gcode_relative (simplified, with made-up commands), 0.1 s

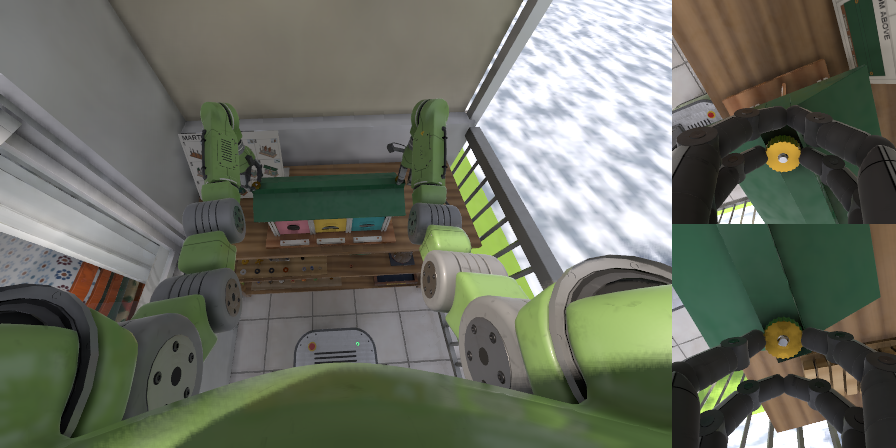R 643 -283 266, 0 0 -100, 95 -33 0, 23, tips 18 -20 146, 18 20 146, -18 5 141, -18 -6 141. L 655 275 267, 0 0 -100, 92 -40 0, 0, tips 19 7 143, 18 -5 142, -18 -20 146, -18 20 146. Base. Camera 103 -4 893, 50 -3 -87, -5 -100 0

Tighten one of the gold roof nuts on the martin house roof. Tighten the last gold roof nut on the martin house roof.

T1 G91 G1 X0.0 Y0.0 Z0.0 A0.0 B0.0 C0.0 S24.9
T2 G91 G1 X1.2 Y-0.3 Z-0.1 A-0.1 B-0.1 C-2.9 S0.0
